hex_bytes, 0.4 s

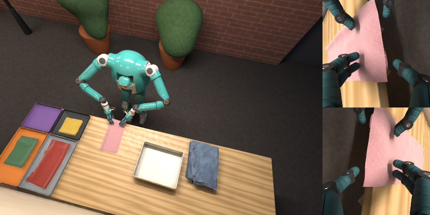R -409 1684 758, 37 69 -62, 0 -66 -75, 66, tips 0 -43 146, 12 41 146, -12 41 146. L -304 1686 739, -60 70 -39, 33 66 67, 66, tips 0 42 145, 12 -41 146, -12 -41 146. Base. Camera 2483, 5 87 48, 100 -5 0

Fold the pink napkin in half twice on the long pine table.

7C088C84680080080078C8008008008008008008008008007B576F84A800800800799800800800800800800800800800800800800
